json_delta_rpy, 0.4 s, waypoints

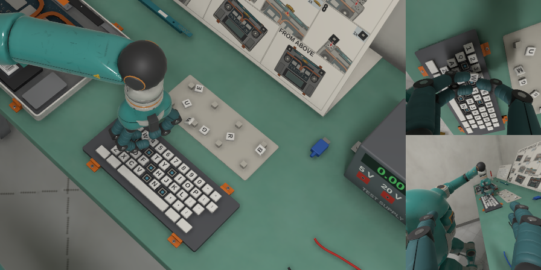R 347 -253 204, 3 99 -10, 95 -6 -31, 126, tips 0 -75 146, 12 74 147, -12 74 147. L 462 214 28, 1 0 -100, 92 -40 1, 6, tips 0 13 130, 12 -13 131, -12 -8 129. Base. Camera 72 -194 1083, 39 28 -88, 66 -75 5

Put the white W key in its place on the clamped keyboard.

{"right": {"position": {"x": 0.0, "y": 0.1, "z": 0.0}}, "left": {"position": {"x": -8.0, "y": 12.8, "z": -4.8}, "rotation": {"roll": -0.1, "pitch": 0.1, "yaw": 23.7}, "grip": 0.00, "thumb": {"thumb_x": 0.0, "thumb_y": -3.6, "thumb_z": -1.8}, "index": {"index_x": 0.0, "index_y": 5.8, "index_z": -2.9}, "middle": {"middle_x": 0.0, "middle_y": 0.4, "middle_z": -0.2}}}
